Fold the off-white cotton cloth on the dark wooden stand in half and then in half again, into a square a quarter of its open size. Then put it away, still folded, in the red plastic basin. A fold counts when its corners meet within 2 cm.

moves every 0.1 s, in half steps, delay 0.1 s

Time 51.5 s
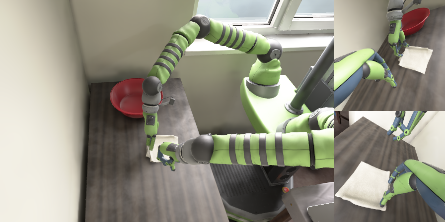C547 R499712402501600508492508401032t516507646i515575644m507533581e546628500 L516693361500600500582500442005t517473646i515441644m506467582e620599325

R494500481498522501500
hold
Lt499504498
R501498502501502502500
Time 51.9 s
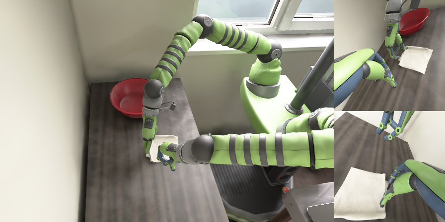C547 R497713398502600507477508403032t516507646i515575644m506533581e548625496 L516693361500600500582500442005t517473646i515441644m506467582e620599325

hold
hold
R503498501
hold
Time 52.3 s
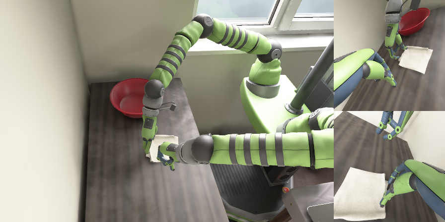C547 R497713398501600508477508403032t516507646i515575644m506533581e548625495 L516693361500600500582500442004t517472646i515441644m506467582e620599325

Lt498506499
hold
R501506502498500501500
R501516502496500500500
R499524503
R501522502
R501518502498500501500
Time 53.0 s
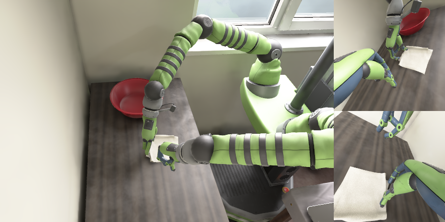C547 R497716397502600506477506403032t516507646i515575644m506533581e547627496 L516693361500600500582500442004t517473646i515441644m506467582e620599325

R502512504
R502508504
R501506502
R501506502
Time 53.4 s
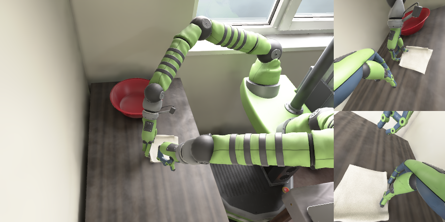C547 R497718398501600506477506403032t516507646i515575644m506533581e547628496 L516693361500600500582500442004t517473646i515441644m506467582e620599325

hold
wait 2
R503502501
hold
hold
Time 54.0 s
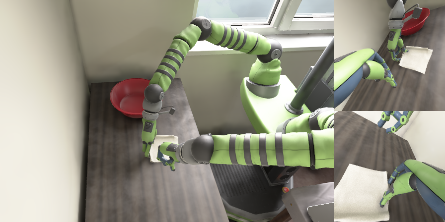C547 R497719397501600505477506403032t516507646i515574643m506533581e547628496 L516693361500600500582500442004t517473646i515441644m506467582e620599325

hold
hold
R502502504i500501501
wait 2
R502502504502498499500t499494499i500508500
R502502506502496499500t499492498i500512500
R501504508502494499500t499493499i500513500
R502502510502494499500i500510500
